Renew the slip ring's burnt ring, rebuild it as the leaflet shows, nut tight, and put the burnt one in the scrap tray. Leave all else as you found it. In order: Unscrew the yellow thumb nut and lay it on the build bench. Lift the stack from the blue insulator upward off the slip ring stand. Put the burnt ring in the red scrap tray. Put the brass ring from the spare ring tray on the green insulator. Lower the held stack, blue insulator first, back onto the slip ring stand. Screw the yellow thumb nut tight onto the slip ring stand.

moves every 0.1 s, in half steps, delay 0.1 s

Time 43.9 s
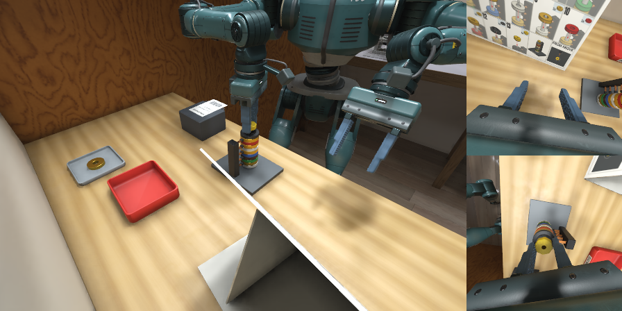C538 R509578376500600499460499408030e473528441 L554574334458582460431499572063e651531368

R498500499500494500500
R498500499500470500500
R498500499500442500500
R498500499500414500500
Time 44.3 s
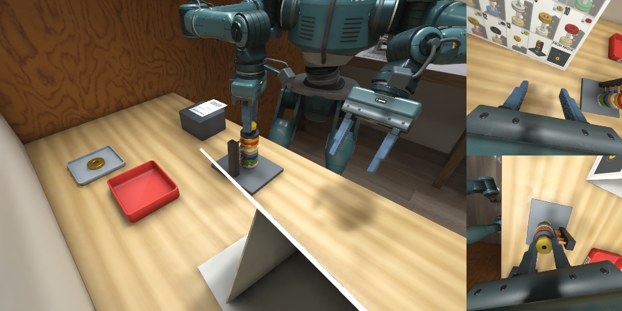C538 R509578376500600499473499404029e473528441 L554574334458582460431499572063e651531368

R498498499500396500500
R498498499500386500500
R498498499500384500500
R498498499500384500500
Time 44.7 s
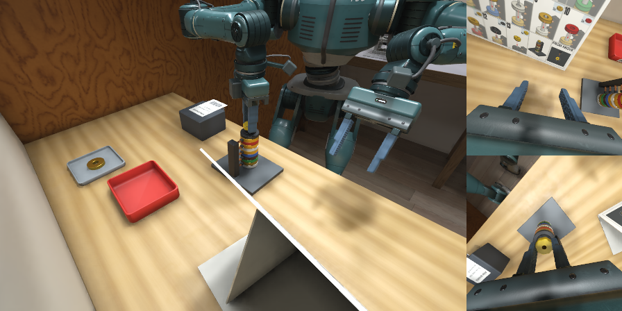C538 R508578376500600500545499411029e473528441 L554574334458582460431499572063e651531368

R498498499500384500500
R498498499500384500500
R498496499500384500500
R498496499500384500500
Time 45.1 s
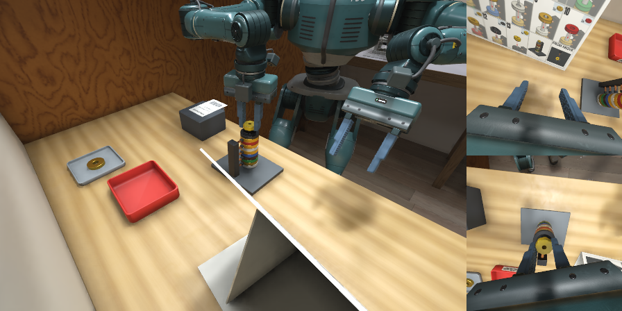C538 R508578375501600500593499463029e473528441 L554574334458582460431499572063e651531368

R498496499500384500500e500494500
R498496499500384500500
R500496500500384500500
R500496500500384500500
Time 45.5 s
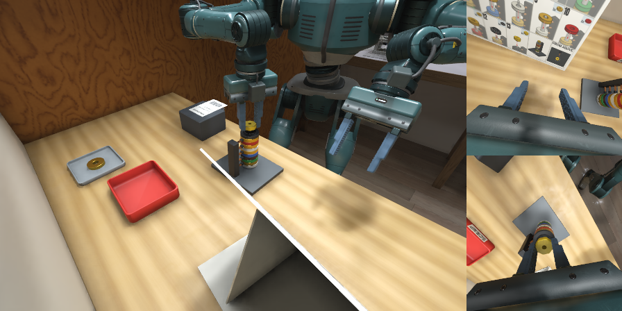C538 R509578375501600501585499553029e473528441 L554574334458582460431499572063e651530368

R500496500500384500500
R500496500500384500500
R500496500500384500500
R500496500500384500500
